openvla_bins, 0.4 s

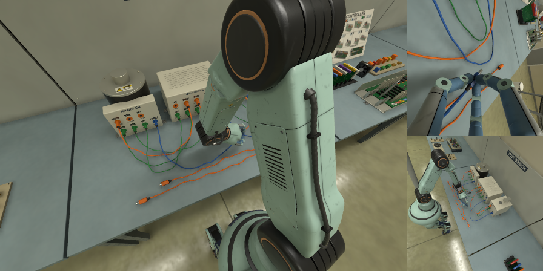R 166 -5 716, 59 3 80, 78 19 -59, 8, tips 0 -13 147, 8 5 145, -11 9 147. Base. Head -22 55. Camera 670, 0 -57 -82

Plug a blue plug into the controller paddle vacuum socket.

120 94 118 130 100 87 0 128 128 128 128 128 128 128 128 128 128 128 128 128 128
